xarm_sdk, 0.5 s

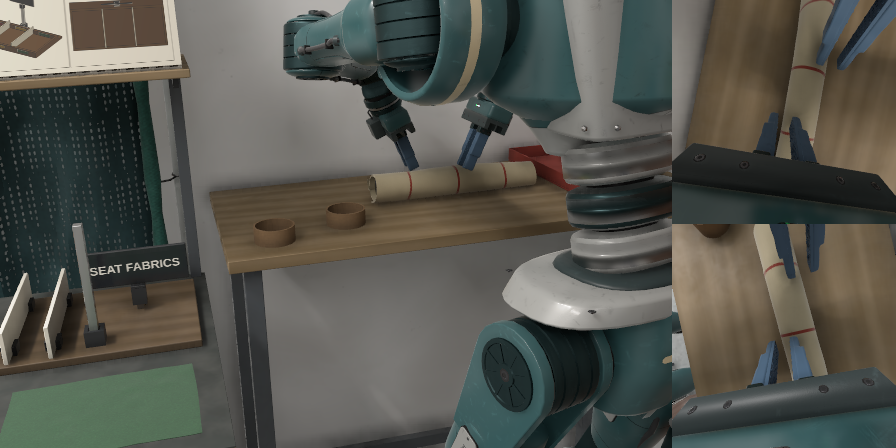R 514 -140 66, 8 40 -91, 98 -19 0, 18. L 576 -49 67, 0 -40 -92, -98 18 -8, 18. Base. Camera -662 630 427, 87 -36 -33, -40 -92 -4
right.set_servo_cartesian([514.5, -140.3, 66.1, -180.0, -24.0, 79.1])
right.set_gripper_position(137)
left.set_servo_cartesian([575.7, -48.9, 67.1, -175.2, -23.3, -102.1])
left.set_gripper_position(137)
base.move(0.0, 0.0, 0.0)

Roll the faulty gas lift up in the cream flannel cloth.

right.set_servo_cartesian([567.0, -151.5, 59.2, -179.6, -23.7, 79.0])
right.set_gripper_position(140)
left.set_servo_cartesian([591.8, -28.1, 78.3, -174.5, -31.3, -102.9])
left.set_gripper_position(139)
base.move(0.1, 0.0, 0.0)
